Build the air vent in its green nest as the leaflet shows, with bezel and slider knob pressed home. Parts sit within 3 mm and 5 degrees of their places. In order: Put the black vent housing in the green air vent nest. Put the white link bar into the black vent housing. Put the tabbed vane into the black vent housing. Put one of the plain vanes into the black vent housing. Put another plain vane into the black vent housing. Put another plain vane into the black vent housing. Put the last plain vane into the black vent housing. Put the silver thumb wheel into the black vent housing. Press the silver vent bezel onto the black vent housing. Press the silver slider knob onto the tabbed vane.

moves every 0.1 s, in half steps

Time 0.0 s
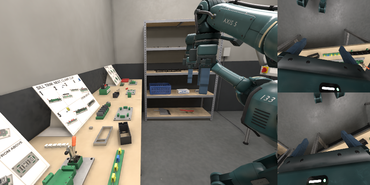C516 R576543433500600500463500407110e625522479 L554534352501600500463500407110e570514288

hold
R500496500 L500496500
R500488500e500488500 L500488500e500488500
R500476500e500474500 L500476500e500474500
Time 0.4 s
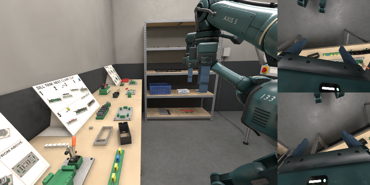C516 R576540433500600500463500407110e625521478 L554532352501600500463500407110e570513288

R500464500e500464500 L500464500e500464500
R500454500e500458497 L500454500e500458503
R500450500e500456497 L500450500e500456503
R500454500e499458499 L500454500e500458503
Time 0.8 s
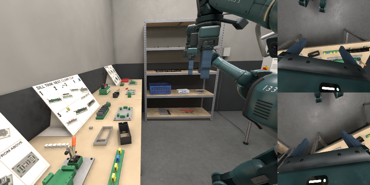C516 R576530433500600500463500407110e625512478 L554521352501600500463501407110e570504288

R500458500e500460500 L500460500e500460500
R500460500e500460500 L500460500e500460500
R500464500e501460501 L500462500e500460500
R500464500e500460500 L500462500e500460500
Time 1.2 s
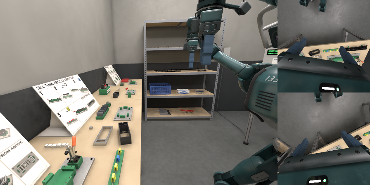C516 R576522433500600500463500407110e625503478 L554512352501600500463500407110e570495288

R500460500e500460500 L500462500e500460500
R500460500e500460500 L500460500e500460500
R500460500e500460500 L500460500e500460500
R500460500e500460500 L500460500e500460500
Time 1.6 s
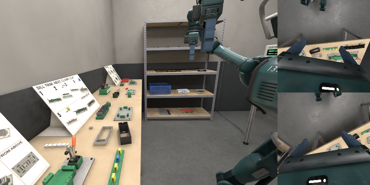C516 R576512433500600500463500407110e625494478 L554503352501600500463500407110e570486288

R500460500e500460500 L500460500e500460500
R500460500e500460500 L500460500e500460500
R500462500e499462501 L500462500e499462499
R500466500e500462503 L500466500e498462496
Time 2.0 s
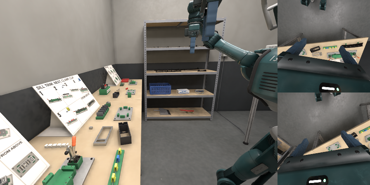C516 R576504433500600500463500407110e625485478 L554495352501600500463501407110e570477288

R500476500e502468504 L500476500e500466494
R500488500e500482503 L500488500e500482497
hold
hold
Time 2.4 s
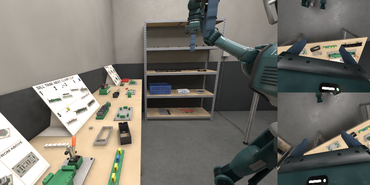C516 R576502433500600500463500407110e625480479 L554493352501600500463500407110e570472288

B501500500
B506501503
B514503507
B523506512
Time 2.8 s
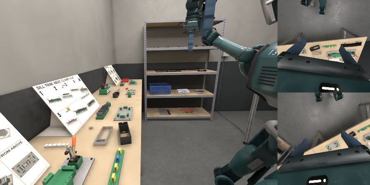C516 R571501433499600500464500407110e621480479 L551492352500600500464500407110e568472287

B533508517
B541510521
B548512524
B554514527
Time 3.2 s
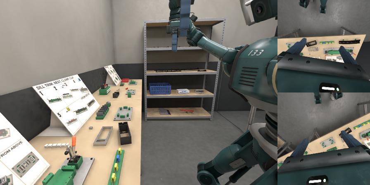C516 R547501429499600500470500404110e597480479 L532492347500600500470500404110e555472284

B559515530
B562516532
B564517533
B565517533
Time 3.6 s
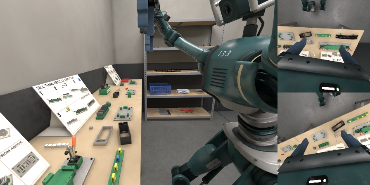C516 R513501421500600500480500402110e558480475 L506492338501600500480500402110e536472278

B564517533
B562516532
L501500499 B559515531
B555514529
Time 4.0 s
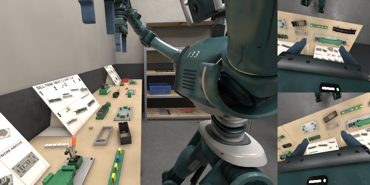C516 R480501410500600500490500401110e519480468 L482492326501600500490501401110e517472269

B549513525
B543511522
B535508518
B527506514
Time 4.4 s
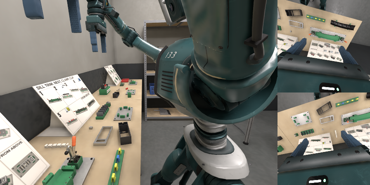C516 R459502401500600500496500400110e493480461 L466493317501600501496501400110e504472262

B518504509
B508502504
hold
hold
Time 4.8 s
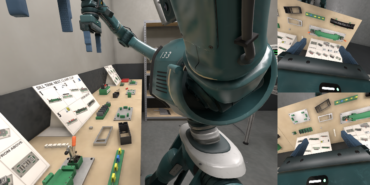C516 R456501399500600500497500400110e486480459 L464492316501600501497501400110e501472260

hold
hold
hold
hold
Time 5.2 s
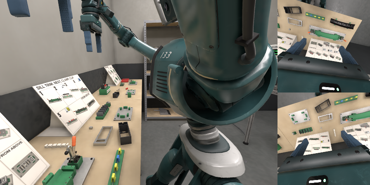C516 R456501399500600500497500400110e486480459 L464492316501600500497500400110e501472261

R506514500500508500466e509496508
R513532498500516500500e519490517
R520548496500524500500e525486523
R525560496500532500500e521494524
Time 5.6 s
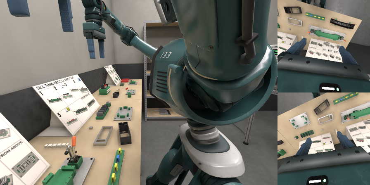C516 R459510398500600500483500401081e490479462 L464492316501600500497500400110e501472261

R527566497500534500500e513506525
R524568497500534500500e507514522
R524568495499534499500e505514518
R525566496499534499500
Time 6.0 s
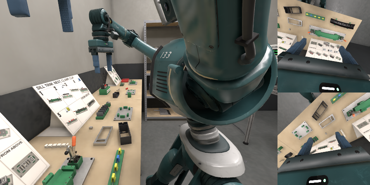C516 R465525398500600500458500409076e492481467 L464492316501600500497500400110e501472260

R527566497500534500500
R527566497500536500500
R527566497500536500500
R527566497500534500500
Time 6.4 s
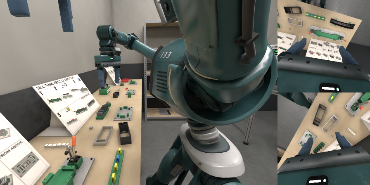C516 R471540397500600501435500424076e491484469 L464492316501600500497500400110e501472261

R528566499500534500500
R528568499500534500500
R525566496499534501500
R525566496500534500500
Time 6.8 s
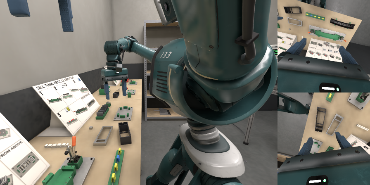C516 R477555397499600500417500444076e490488470 L464492316501600500497500400110e501472261

R527566494500534500500
R527566494499534499500
R527566497499534499500
R525566499500534500500
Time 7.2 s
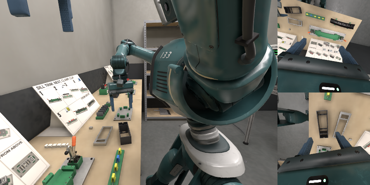C516 R483570396500600500405500467076e486493468 L464492316501600500497500400110e501472261

R521554498500528500500
R514536497499520501500
R507518498
R504506498500502500500
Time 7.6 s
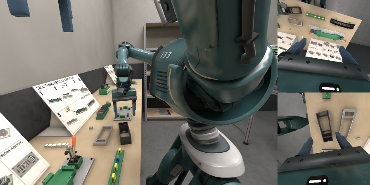C516 R485577396500600500402500479076e483496466 L464492316501600500497500400110e501472261

hold
hold
hold
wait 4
R497510500500500500494
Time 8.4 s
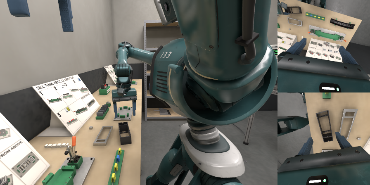C516 R485577395500600500402500479076e483497466 L464492316501600500497500400110e501472261

R494524500
R493538496e487514488
R491546495
R493548496
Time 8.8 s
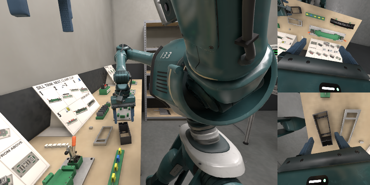C516 R484586395500600500402500479070e480500464 L464492316501600500497500400110e501472261

R496550499
R497550500
R500550500
R500540500
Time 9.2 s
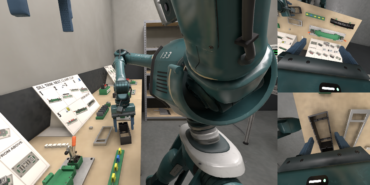C516 R483597395500600500402500479070e477507462 L464492316501600500497500400110e501472261

R497528500
R499514499
hold
hold
R501500501500500500495
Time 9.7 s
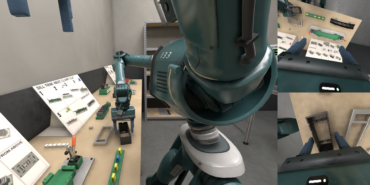C516 R483599395500600500402500479070e477510461 L464492316501600500497500400110e501472261

hold
R500500500
R500500500500500500495
hold
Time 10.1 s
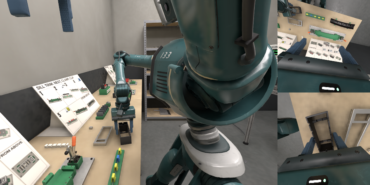C516 R483599395500600500402500479060e477510461 L464492316501600500497500400110e501472261

R500500500500500500495
hold
R500500500500500500495
hold
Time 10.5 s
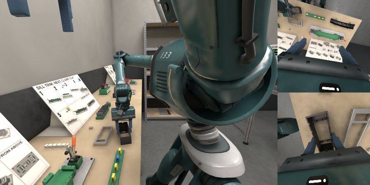C516 R483599395500600500402500479050e477510461 L464492316501600500497500400110e501472261

R500500500500500500495
hold
hold
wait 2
R500484500
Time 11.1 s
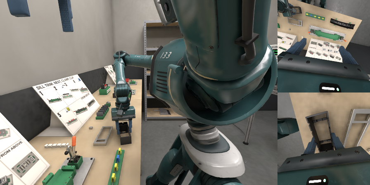C516 R483599395500600500402500479050e477510461 L464492316501600500497500400110e501472261

R499466501e507472507
R498452517500502500500e521462522
R497444533500504500500
R497452548500506500500
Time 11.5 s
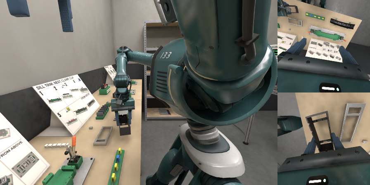C516 R482587401499600500402499482050e484502470 L464492316501600500497501400110e501472261

R494464560500506500500
R493480570501506499500
R492494574501508499500
R494500575500510500500
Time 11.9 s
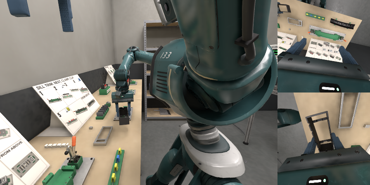C516 R481585415500600500401500487050e495502482 L464492316501600501497501400110e501472261

R492500574501510501500e575528560
R491500575503508500500
R491502575501508499500
R492500574500508500500e581534541
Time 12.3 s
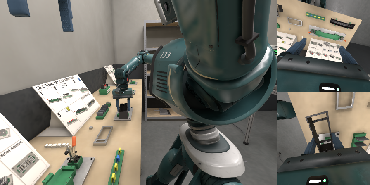C516 R479585432500600500400500494050e513508494 L464492316501600501497501400110e501472260

R492500577501508501500e579538532
R494502578501508501500e572528522
R494502575500508500500
R494510573501508499500
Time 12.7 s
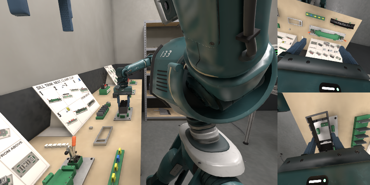C516 R478585449500600500400500500050e530515500 L464492316501600501497501400110e501472260

R493518567501508499500
R494520551501506501500
R497520536
R499514518
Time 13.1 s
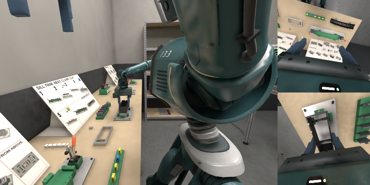C516 R477590459500600500400500503050e537518501 L464492316501600500497500400110e501472260

R499504504
hold
hold
hold
R499502499
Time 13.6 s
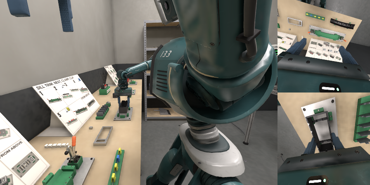C516 R477590459499600500400499503050e537518501 L464492316501600500497500400110e501472260

R497504500
R499506501
R499506501
R497508500
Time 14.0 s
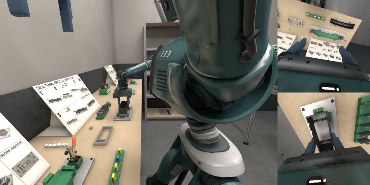C516 R476591459500600501400499503050e537518501 L464492316501600500497500400110e501472260

R497508500
R499508499
R500508500
R500508500
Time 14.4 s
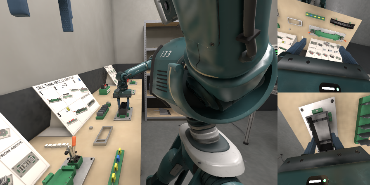C516 R476593459500600500400500503050e536518501 L464492316501600500497500400110e501472260

R499508501
R500510500
R500500500
hold
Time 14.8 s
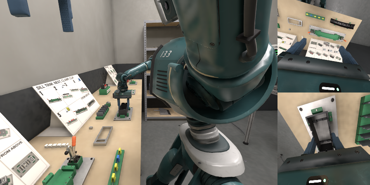C516 R476594459500600501400500503050e535518501 L464492316501600500497500400110e501472260

hold
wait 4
R500500500
R501502501
R501504501
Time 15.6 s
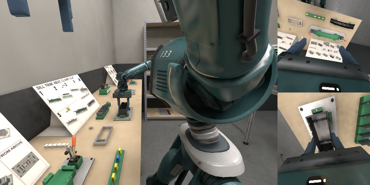C516 R476594460499600501400499503050e536518501 L464492316501600500497500400110e501472260

R500506500
R500506500
R500506500
R500506500
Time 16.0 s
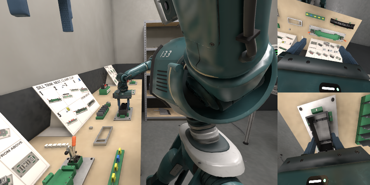C516 R476595460499600500400499503050e535518501 L464492316501600500497500400110e501472260

R500506500
R500506500
R500506500
R500506500
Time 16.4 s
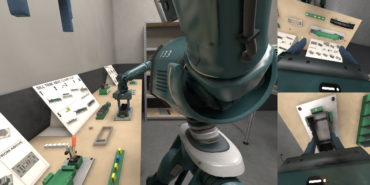C516 R476596460500600500400500503050e535518500 L464492316501600500497500400110e501472260

R500504500
R500504500
hold
hold
R500500500
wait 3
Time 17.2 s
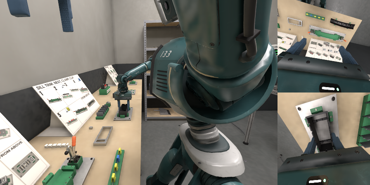C516 R476597460500600500400500503050e535518500 L464492316501600500497500400110e501472260

R500500500500500500516
hold
hold
hold
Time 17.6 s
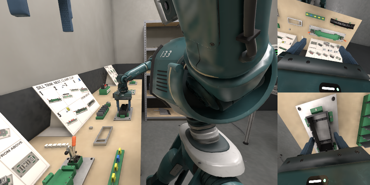C516 R476597460500600500400500503066e535518500 L464492316501600500497500400110e501472260

hold
hold
R500490500
R499478499
R500462497
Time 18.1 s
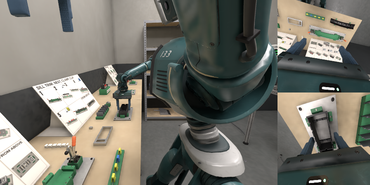C516 R476594460499600500400499503066e535518501 L464492316501600500497500400110e501472260

R501450499
R501456501
R499468499
R494476489501492499500
